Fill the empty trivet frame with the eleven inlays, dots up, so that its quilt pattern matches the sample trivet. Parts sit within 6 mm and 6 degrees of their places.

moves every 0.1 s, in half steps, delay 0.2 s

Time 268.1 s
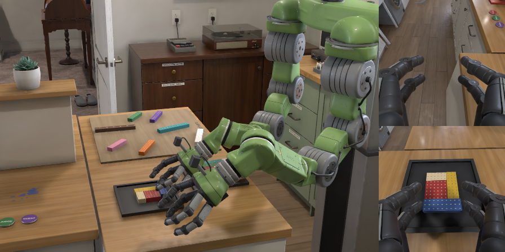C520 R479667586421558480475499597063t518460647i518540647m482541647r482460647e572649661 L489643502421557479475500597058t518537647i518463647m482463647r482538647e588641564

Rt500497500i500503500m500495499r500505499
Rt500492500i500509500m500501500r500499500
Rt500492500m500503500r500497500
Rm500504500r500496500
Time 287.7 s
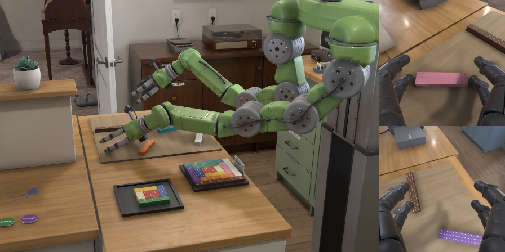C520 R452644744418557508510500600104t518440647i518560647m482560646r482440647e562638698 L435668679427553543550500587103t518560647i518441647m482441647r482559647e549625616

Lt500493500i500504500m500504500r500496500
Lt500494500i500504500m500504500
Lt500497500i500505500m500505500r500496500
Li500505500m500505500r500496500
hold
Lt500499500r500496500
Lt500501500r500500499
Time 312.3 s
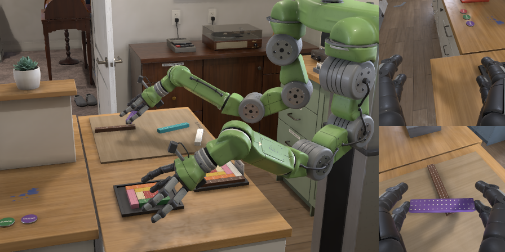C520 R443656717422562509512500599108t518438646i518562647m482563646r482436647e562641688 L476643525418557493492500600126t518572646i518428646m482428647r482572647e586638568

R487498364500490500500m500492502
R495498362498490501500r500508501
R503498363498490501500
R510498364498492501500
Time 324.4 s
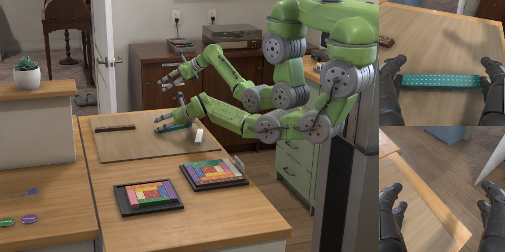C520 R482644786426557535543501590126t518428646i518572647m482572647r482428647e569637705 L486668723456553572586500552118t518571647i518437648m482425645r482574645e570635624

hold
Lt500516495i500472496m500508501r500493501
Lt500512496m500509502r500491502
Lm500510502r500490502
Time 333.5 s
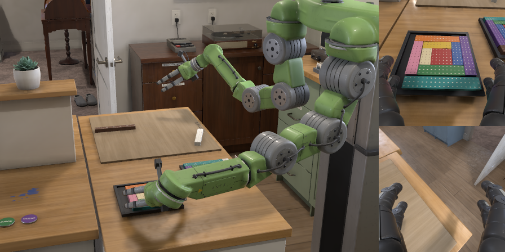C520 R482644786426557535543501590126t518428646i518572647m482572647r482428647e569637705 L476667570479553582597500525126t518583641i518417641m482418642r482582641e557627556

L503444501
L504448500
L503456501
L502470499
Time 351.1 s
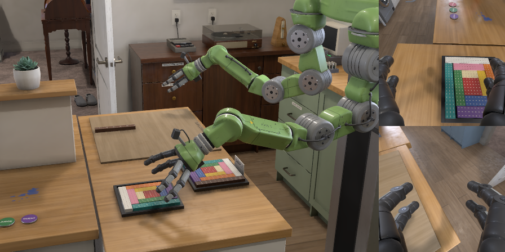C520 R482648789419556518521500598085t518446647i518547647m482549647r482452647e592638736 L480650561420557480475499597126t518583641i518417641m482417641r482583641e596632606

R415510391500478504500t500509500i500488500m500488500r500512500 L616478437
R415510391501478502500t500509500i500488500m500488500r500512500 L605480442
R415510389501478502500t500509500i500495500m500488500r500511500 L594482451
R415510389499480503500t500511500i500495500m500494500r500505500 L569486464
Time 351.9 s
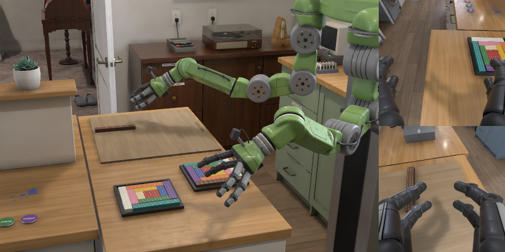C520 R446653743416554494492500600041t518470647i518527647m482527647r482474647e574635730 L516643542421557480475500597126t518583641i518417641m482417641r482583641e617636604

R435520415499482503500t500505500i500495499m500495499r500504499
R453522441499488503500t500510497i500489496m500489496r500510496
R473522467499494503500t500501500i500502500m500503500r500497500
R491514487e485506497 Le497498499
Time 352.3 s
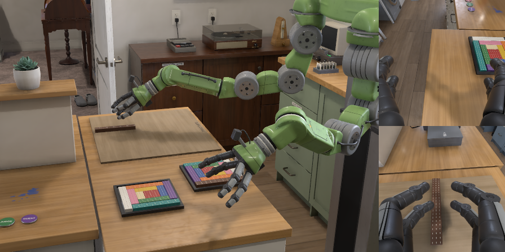C520 R430657723417553483480500598031t518474646i518522646m482521646r482479646e561630726 L516643541421558480475500597126t518583641i518417641m482417641r482583641e617636604

R499502498500498500500e493506499
R504498503i500504501r500496501
hold
hold
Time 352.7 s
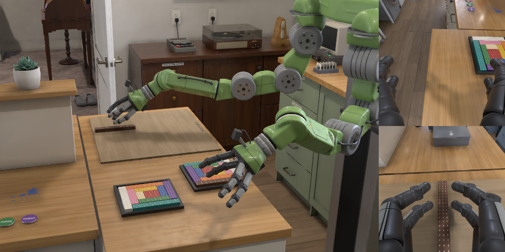C520 R428660720417553481478500597033t518475646i518524646m482524646r482476646e557631725 L516643541421558480475500597126t518583641i518417641m482417641r482583641e617636604

hold
L503500501
L502500504
hold
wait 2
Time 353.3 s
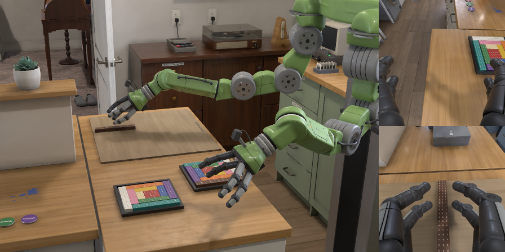C520 R428660720417553481478500597034t518475646i518525646m482525646r482475646e557631725 L516643542421558480475500597126t518583641i518417641m482417641r482583641e617636604

R501508502
R501520502
R501528502
R503526501
R503524501
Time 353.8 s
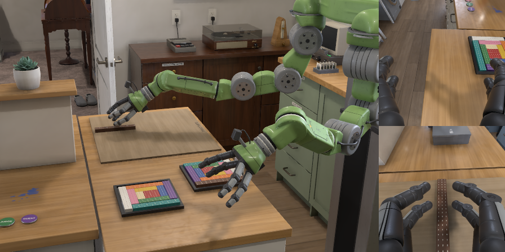C520 R428662720417553481478500597034t518475646i518525646m482525646r482475646e557631725 L516643542421558480475500597126t518583641i518417641m482417641r482583641e617636604

R503516501
R502508499
hold
hold
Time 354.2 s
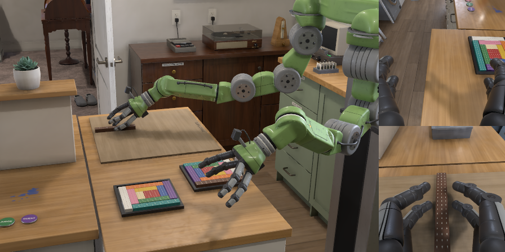C520 R428667720417553481478500597034t518475646i518525646m482525646r482475646e557633725 L516643542421558480475500597126t518583641i518417641m482417641r482583641e617636604

Rt500503500i500498500m500498500r500502500
Rt500505500i500496500m500496500r500505500
Ri500496500m500496500
Rt500505500i500496500m500496500r500505500
R503498501t500505500i500496500m500496500r500505500
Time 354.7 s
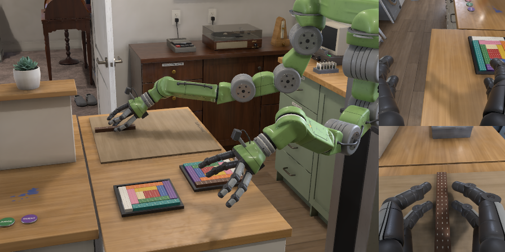C520 R428668720417553481478500597030t518477646i518523646m482523646r482477646e557633725 L516643542421558480475500597126t518583641i518417641m482417641r482583641e617636604

Rt500505500i500496500m500496500
Rt500505500i500496500m500496500r500505500
Rt500505500i500496500m500499500r500499500
Rt500505500i500496500m500501500r500499500
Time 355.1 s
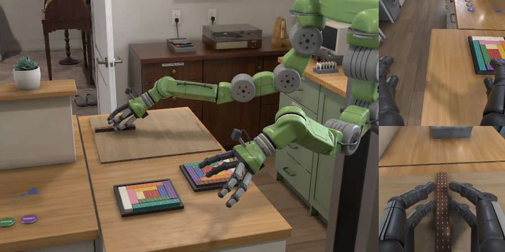C520 R428668720417553481478500597019t518483646i518519646m482519646r482482647e557633725 L516643542421558480475500597126t518583641i518417641m482417641r482583641e617636604

Rt500505500i500496500
Rt500505500i500496500
Rt500505500i500495500r500501500
Rt500505500i500495500
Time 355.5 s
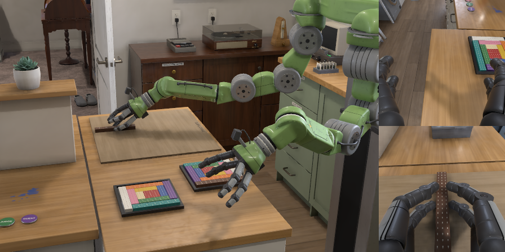C520 R428668720417553481478500597008t518490646i518514646m482519647r482481647e557633725 L516643542421558480475500597126t518583641i518417641m482417641r482583641e617636604

Ri500495500
Ri500495500
Ri500497500m500499500r500501500
Rt500506497i500493496m500492497r500509497
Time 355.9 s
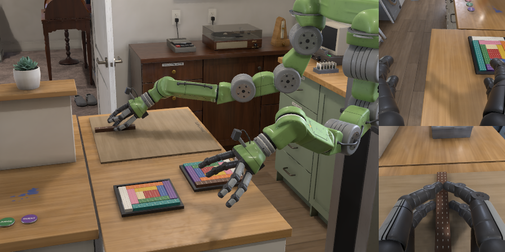C520 R428668720417553481478500597000t518495647i518509647m482520647r482482647e557633725 L516643542421558480475500597126t518583641i518417641m482417641r482583641e617636604

R503494501t500512494i500484492m500483494r500518493
R503490501t500518490i500476486m500475489r500526488
R503482501t500518490i500475485m500474488r500526487
R503482501i500475486r500525488
R502486499
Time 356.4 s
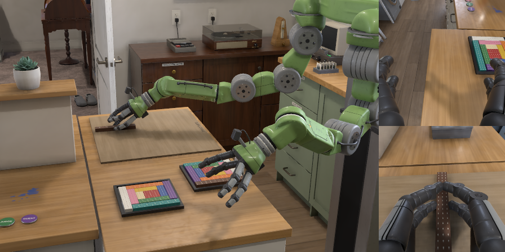C520 R428667720417553481478500597000t518497646i518507646m482517646r482484646e557633725 L516643542421558480475500597126t518583641i518417641m482417641r482583641e617636604

hold
hold
hold
R503478501
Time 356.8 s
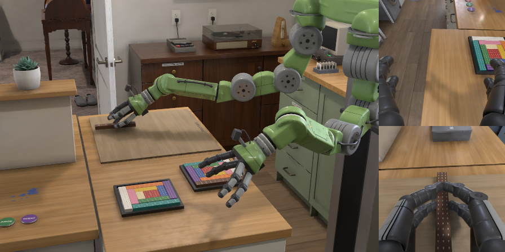C520 R428665720417553481478500597000t518497646i518507646m482517646r482485646e557632725 L516643542421558480475500597126t518583641i518417641m482417641r482583641e617636604

R505460493498500501500
R514452459
R526462421496500500500
R534474389495500498500
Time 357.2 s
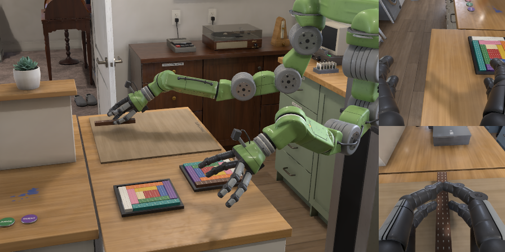C520 R428660719417553481478500598000t518497646i518507646m482517646r482485646e557631725 L516643542421558480475500597126t518583641i518417641m482417641r482583641e617636604

R538486374494498497500
R540494366492498497500
R540498366493498499500
R541500368493498499500
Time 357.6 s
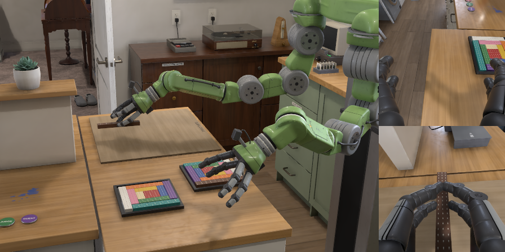C520 R435655696418553479477504597000t518497646i518507646m482517646r482485646e562632717 L516643542421558480475500597126t518583641i518417641m482417641r482583641e617636604

R539498369493498499500 L503498501
R541498368492500497500
R541498368492500497500
R541498368492498497500
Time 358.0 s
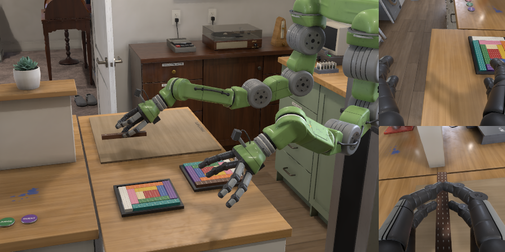C520 R443656668419553475477509597000t518497646i518507646m482517646r482485646e567633708 L516643542421558480475500597126t518583641i518417641m482417641r482583641e617636604

R539500369493498499500
R542500369493498499500
R542498369493498499500
R542498369492498497500
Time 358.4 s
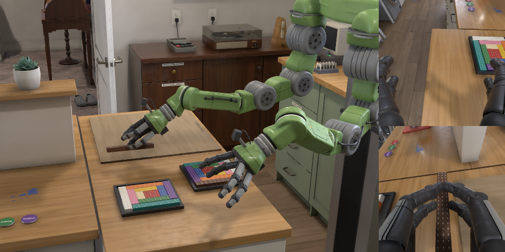C520 R451656641419552473477515596000t518497646i518507646m482517646r482485646e569632697 L516643541421558480475500597126t518583641i518417641m482417641r482583641e617636604

R540502370492498497500
R538512383493498499500
R532520402493498499500
R522528434
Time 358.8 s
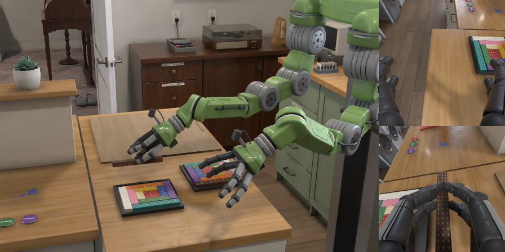C520 R459657614420552469476520595000t518497646i518507646m482517646r482485646e569628684 L516643541421558480475500597126t518583641i518417641m482417641r482583641e617636604

R514526466
R506520490
hold
hold
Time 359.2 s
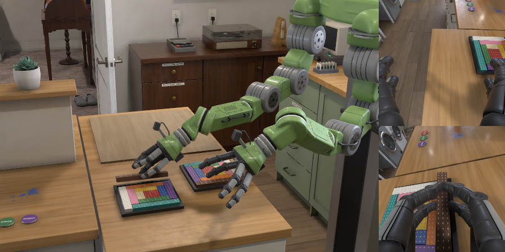C520 R463662601421552468476522595000t518497646i518507646m482517646r482485646e568626676 L516643541421558480475500597126t518583641i518417641m482417641r482583641e617636604

hold
hold
hold
R505504509
R505508513499500498500
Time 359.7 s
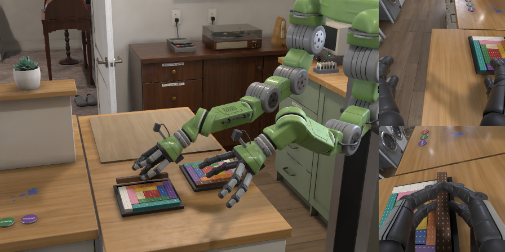C520 R463663601421552467476522594000t518497646i518507646m482517646r482485646e568627676 L516643541421558480475500597126t518583641i518417641m482417641r482583641e617636604

R504512512
R503510505
R503508501
R504502498
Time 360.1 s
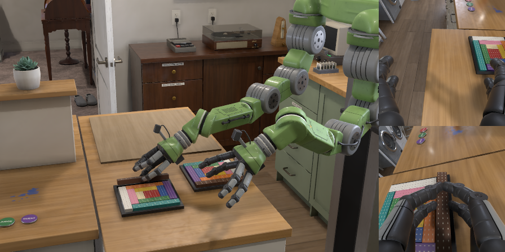C520 R464665603421552467476522594000t518497646i518507646m482517646r482485646e569628677 L516643541421558480475500597126t518583641i518417641m482417641r482583641e617636604

R503498496
R504500498
R502498499499500498500
R503500501500500496500
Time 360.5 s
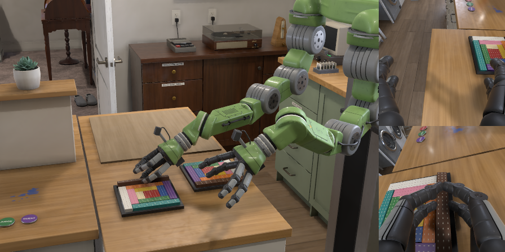C520 R464666602421552467476523594000t518497646i518507646m482517646r482485646e569628676 L516643541421558480475500597126t518583641i518417641m482417641r482583641e617636604

R501498502502500495500
R501498502502500495500
R499498503
hold
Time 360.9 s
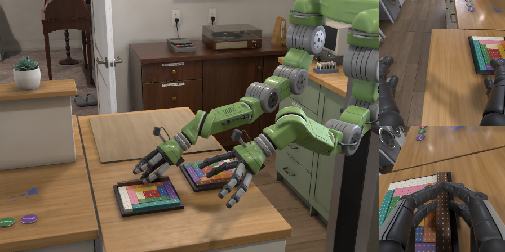C520 R464666601423554468476523594000t518497646i518507646m482517646r482485646e568627676 L516643541421558480475500597126t518583641i518417641m482417641r482583641e617636604

R497498504
Rm500475489
R499498503
Rt500516491i500476486
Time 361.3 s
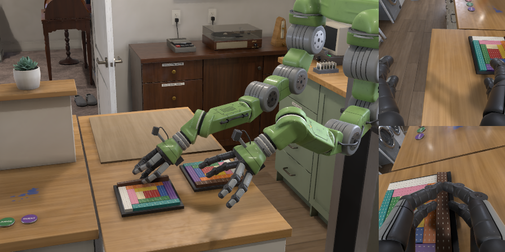C520 R463666601423555468477523595000t518497646i518507646m482517646r482485646e567626675 L516643541421558480475500597126t518583641i518417641m482417641r482583641e617636604

Rt500507495i500485492m500483493r500517493
Rt500490499i500504498m500498498r500501498
Rt500482501i500518501m500508501r500490501
Rt500479502i500520502m500510501r500488501
Rt500485501i500516502m500510501r500488501
